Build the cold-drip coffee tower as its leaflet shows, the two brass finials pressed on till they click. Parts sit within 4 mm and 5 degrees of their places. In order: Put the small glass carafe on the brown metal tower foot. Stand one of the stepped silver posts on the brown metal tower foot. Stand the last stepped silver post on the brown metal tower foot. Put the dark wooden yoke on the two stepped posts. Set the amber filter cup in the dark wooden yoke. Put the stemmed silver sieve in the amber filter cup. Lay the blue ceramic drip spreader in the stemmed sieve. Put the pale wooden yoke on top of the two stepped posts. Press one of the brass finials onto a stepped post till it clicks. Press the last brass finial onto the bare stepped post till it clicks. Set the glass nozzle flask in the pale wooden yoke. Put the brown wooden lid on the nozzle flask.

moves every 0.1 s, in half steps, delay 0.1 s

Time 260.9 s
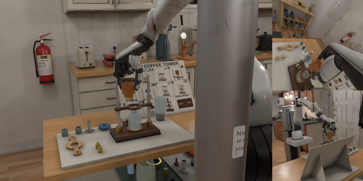C515 R491563504499600502414498552031t521530676i522601678m509563589r485560580l469560572e540478390

R511528489
R506520494
hold
hold
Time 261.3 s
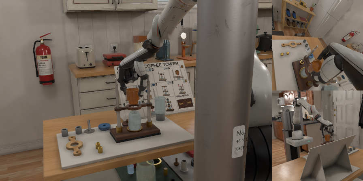C515 R494568501500600500414500551031t521530676i522601678m509563589r485560580l469560572e541478390

hold
R500504500500498500500
R499510501
R501510501499500501500
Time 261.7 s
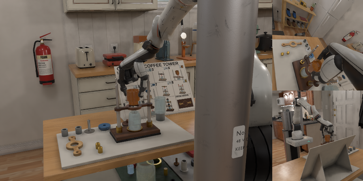C515 R494569501500600500414500551031t521530676i522601678m509563589r485560580l469560572e541478390

R501508499
R503508497
R503510497
R503512497
